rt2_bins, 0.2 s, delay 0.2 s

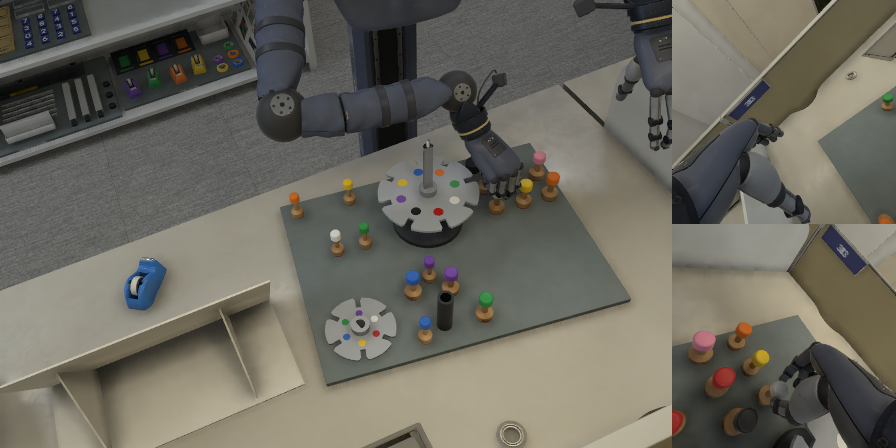R 461 82 74, 1 0 -100, 87 50 1, 11, tips 15 28 124, 15 64 126, 6 44 74, -10 40 66, -21 39 59. L 570 250 302, 0 0 -100, -100 0 0, 96, tips 15 12 123, 21 -106 124, 4 -106 125, -13 -107 122, -28 -104 102. Camera 1249 -313 1045, -63 6 -77, 21 97 -10

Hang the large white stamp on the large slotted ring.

0 131 129 135 128 128 132 255 128 128 128 128 128 128 128 128 126 128 128 126 129 128 127 128 128 128 128 128 128 0 128 128 128 128 128 128 128 128 128 128 128 128 128 128 128
